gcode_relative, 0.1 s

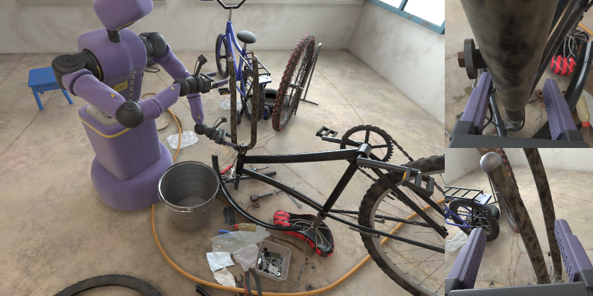R 378 269 688, 22 97 -8, 97 -22 0, 68. L 442 325 346, 81 48 -34, 51 -86 1, 49. Camera 942 -454 1158, -43 59 -68, 79 62 3

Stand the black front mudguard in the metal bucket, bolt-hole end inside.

T1 G91 G1 X-0.6 Y0.9 Z0.0
T2 G91 G1 X-1.7 Y-0.6 Z0.0
